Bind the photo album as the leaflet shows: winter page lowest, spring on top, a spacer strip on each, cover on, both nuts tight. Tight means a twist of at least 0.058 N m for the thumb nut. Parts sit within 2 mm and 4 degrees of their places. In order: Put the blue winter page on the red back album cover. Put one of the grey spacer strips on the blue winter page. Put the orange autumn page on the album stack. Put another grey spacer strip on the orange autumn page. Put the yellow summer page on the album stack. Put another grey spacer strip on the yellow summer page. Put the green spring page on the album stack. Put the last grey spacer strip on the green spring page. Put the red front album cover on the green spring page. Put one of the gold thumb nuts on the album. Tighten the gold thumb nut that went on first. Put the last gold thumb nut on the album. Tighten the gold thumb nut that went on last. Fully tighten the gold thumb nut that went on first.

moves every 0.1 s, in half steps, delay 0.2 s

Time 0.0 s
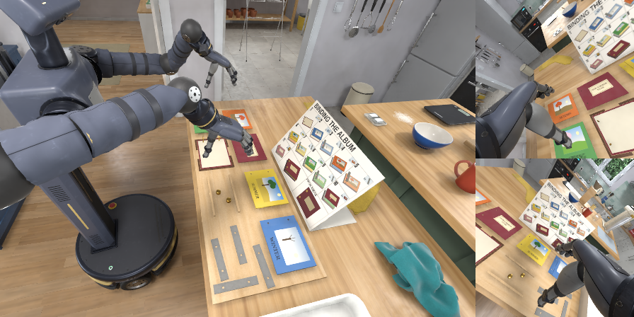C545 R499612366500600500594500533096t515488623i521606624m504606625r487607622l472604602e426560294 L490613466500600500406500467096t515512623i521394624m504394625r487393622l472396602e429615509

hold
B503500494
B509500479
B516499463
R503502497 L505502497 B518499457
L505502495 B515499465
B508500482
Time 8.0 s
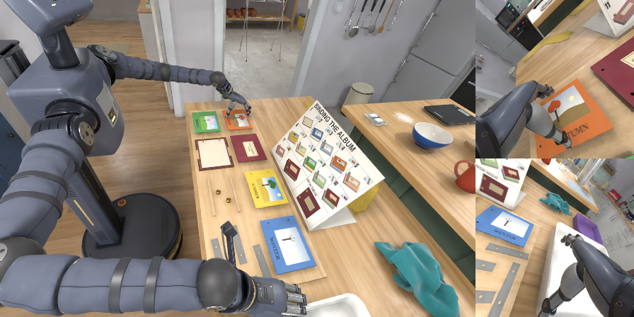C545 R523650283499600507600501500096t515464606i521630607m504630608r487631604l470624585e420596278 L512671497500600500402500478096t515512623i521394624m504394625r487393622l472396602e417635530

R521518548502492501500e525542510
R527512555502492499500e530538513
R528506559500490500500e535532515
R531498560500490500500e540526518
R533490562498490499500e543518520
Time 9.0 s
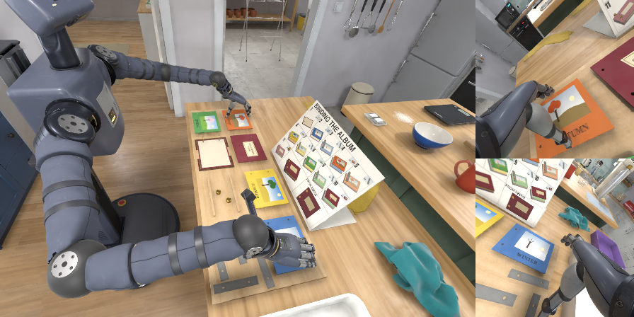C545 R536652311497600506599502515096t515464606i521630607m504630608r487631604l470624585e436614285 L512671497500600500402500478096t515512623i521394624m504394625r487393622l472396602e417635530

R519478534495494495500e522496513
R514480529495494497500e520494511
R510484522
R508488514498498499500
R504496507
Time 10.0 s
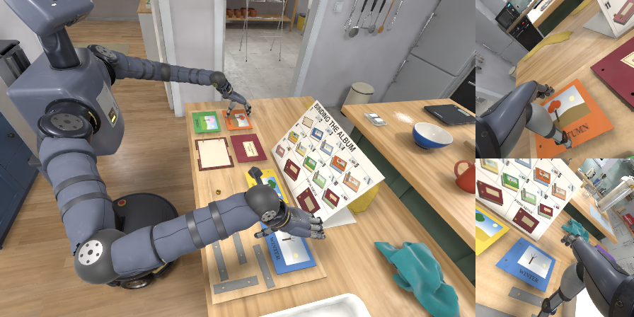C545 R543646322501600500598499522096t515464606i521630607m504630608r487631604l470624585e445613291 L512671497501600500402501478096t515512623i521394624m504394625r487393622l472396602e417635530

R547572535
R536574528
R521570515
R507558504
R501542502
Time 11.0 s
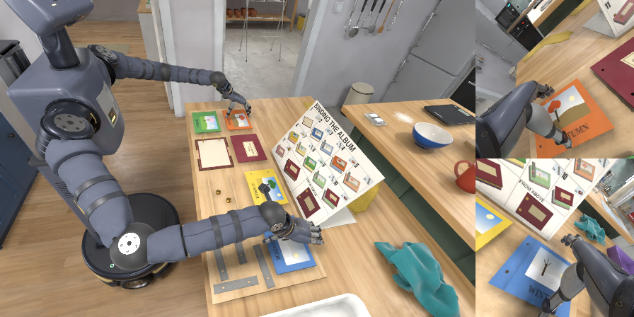C545 R553671330500600500598500522096t515464606i521630607m504630608r487631604l470624585e453624300 L512671497500600500402500478096t515512623i521394624m504394625r487393622l472396602e417635530

R498544499t500504504i500498502m500498501e498508501
R498548501t500503503i500497503m500497503
R500532500t500504503i500498502m500499501r500499501
R500518500t500500501i500499501
R500506500t500503502i500497502m500499501l499503497
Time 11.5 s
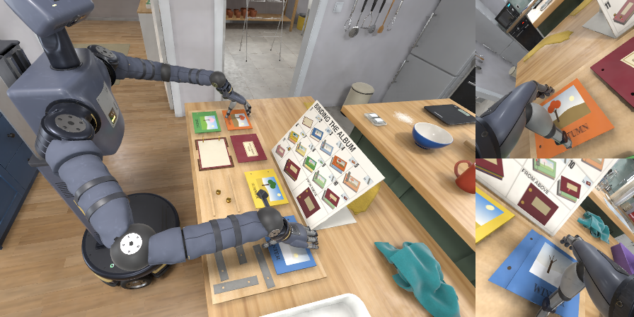C545 R553679330500600500598500522096t515467609i521627610m504628610r487627607l471620589e453625301 L512671497500600500402500478096t515512623i521394624m504394625r487393622l472396602e417635530

Rt500498499i500500499
hold
Ri500497503m500496503r500496503l501495505
Ri500490508m500488509r500488509l502489510
Ri500490508m500488509l501489510
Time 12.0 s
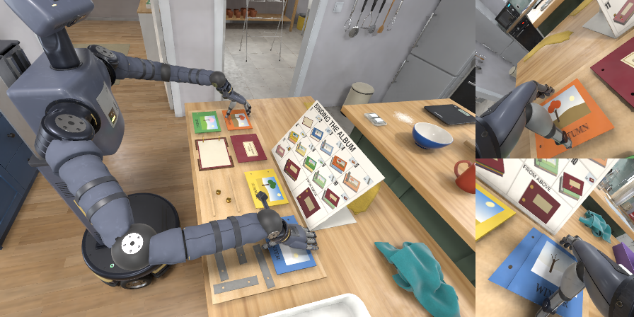C545 R553680330500600500598500522096t515467610i521625610m504626612r487627608l470622588e453626301 L512671497501600500402500478096t515512623i521394624m504394625r487393622l472396602e417635530

Ri500488508m500488508r500489508l501490508
Rt500503503i500500499m500498500r500496503l500498502
Rt500508505i500499500m500498499r500497502l500499501
Rt500511507i500499500m500497500
Rt500508504i500498501m500497501
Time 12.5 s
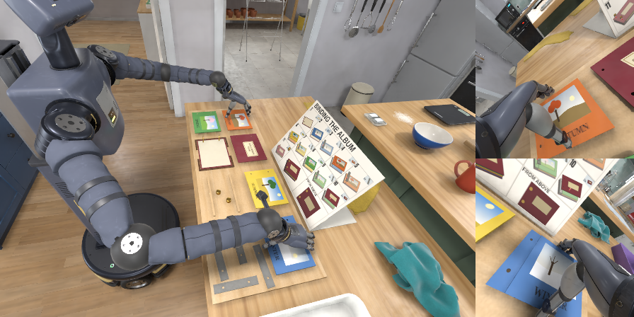C545 R553680330501600500598499522096t515469612i521615618m504619618r488614618l472610598e452626301 L512671497501600500402501478096t515512623i521394624m504394625r487393622l472396602e417635530

Rt499504502i500496502r500497501
Ri500494503r501495502
Rt497502501i500493503r501494502
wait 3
R500502500t497501500
R500482500
R499458504
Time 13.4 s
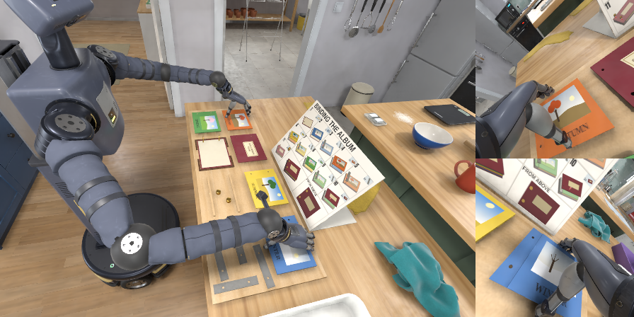C545 R553679330501600500598499522096t516475616i521617617m504618618r487616617l472610598e453626301 L512671497501600500402501478096t515512623i521394624m504394625r487393622l472396602e417635530

R485436523
R467432548
R445456579
R429484606
R423500616502500501500
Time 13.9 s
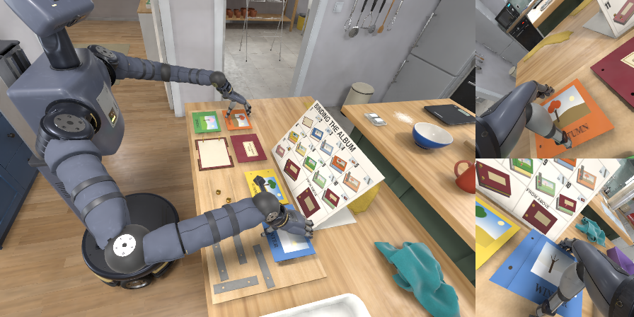C545 R546667339501600500598499522096t516475616i521617617m504617619r487616617l472610598e451622298 L512671497500600500402500478096t515512623i521394624m504394625r487393622l472396602e417635530

R428500617t498501500i500493503r500493502
R427502615502500501500e512512515
R425502613502500501500e519514524
R425498613e525520533
R423498616502498501500
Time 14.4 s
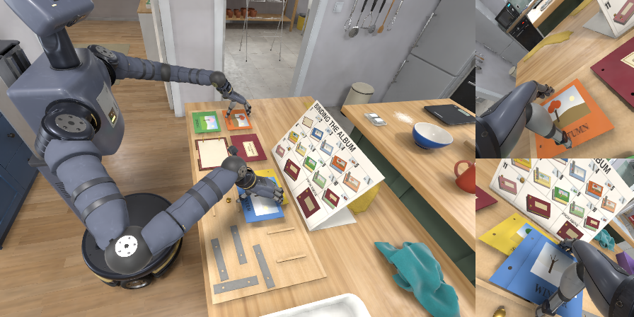C545 R528667367501600501598499521096t516474615i521616618m504617619r487615617l472610598e451625299 L512671497500600500402500478096t515512623i521394624m504394625r487393622l472396602e417635530

R425496615502498501500
R427498613502500501500r501495502
R426500611502500501500
R426500609502500501500e539530583
R427502606e536526590
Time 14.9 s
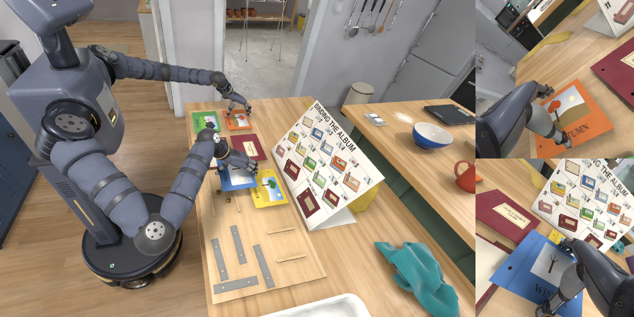C545 R506666400500600504598499521096t516474615i521616618m504617619r487615617l472610598e461634316 L512671497500600500402500478096t515512623i521394624m504394625r487393622l472396602e417635530

R432502601e532526595
R438502587501498502500e521524587
R451504571e513520573
R467512548e505516550
R483518527e501512527
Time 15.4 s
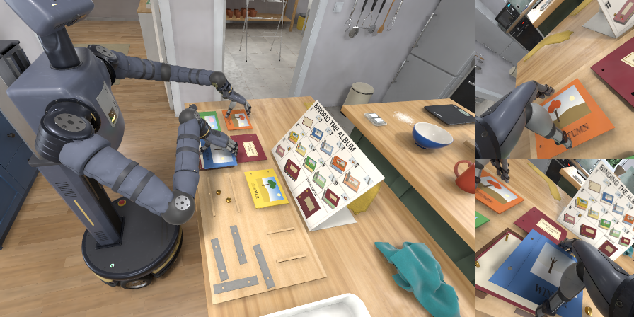C545 R489667425500600505598499522096t516474615i521616618m504617619r488615617l472610598e468641338 L512671498500600500402500478096t515512623i521394624m504394625r487393622l472396602e417635530

R493514512
hold
hold
hold
R499502511498500499500
R496506524
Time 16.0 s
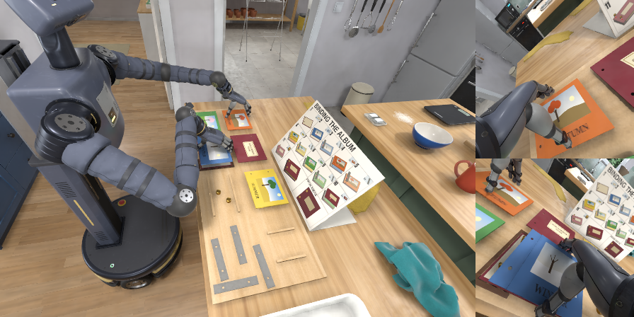C545 R486670429499600505598500522096t516474615i521616618m504617619r488615617l472610598e468642342 L512671497500600500402500478096t515512623i521394624m504394625r487393622l472396602e417635530

R497506526496500499500
R497506519
R499506511
R499508502
R499506498
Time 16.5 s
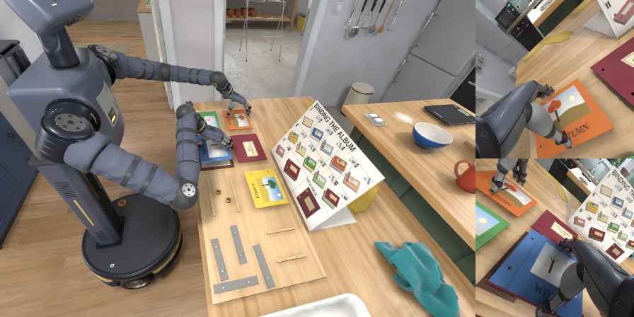C545 R485671434500600502598499522096t516474615i521616618m504617619r488615617l472610598e468643348 L512671498500600500402500478096t515512623i521394624m504394625r487393622l472396602e417635530

R501502498
R502500499
hold
R499502502
hold
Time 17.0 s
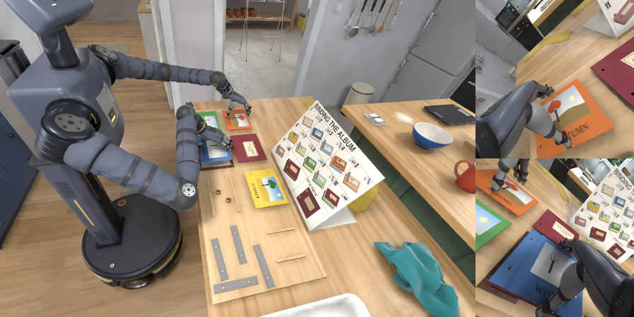C545 R486672433500600502598499522096t516474615i521616618m504617619r488615617l472610598e468644348 L512671497500600500402500478096t515512623i521394624m504394625r487393622l472396602e417635530

R498502501
R498500499
hold
R500500500
hold
